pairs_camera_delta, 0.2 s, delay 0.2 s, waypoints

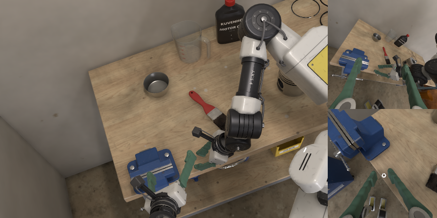R 127 175 1305, -34 40 85, 19 -86 48, 35. L 20 163 1066, 12 -46 88, 80 -48 -36, 124. Camera 1279, -15 -51 -85

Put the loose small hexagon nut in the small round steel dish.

R: position x=+1 y=+3 z=+2 rotation rx=-0.1 ry=-0.2 rz=+0.0 | L: position x=+0 y=+0 z=+0
